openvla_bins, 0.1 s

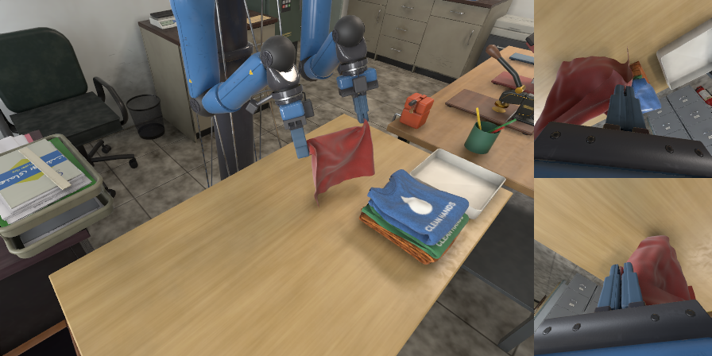R 85 -64 733, 28 89 37, 3 -40 92, 6. L 265 -167 848, 28 89 37, 96 -23 -16, 2. Base. Camera 650, 0 -75 -66

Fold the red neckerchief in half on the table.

136 122 115 123 136 127 5 135 122 115 124 133 126 4 128 128 128
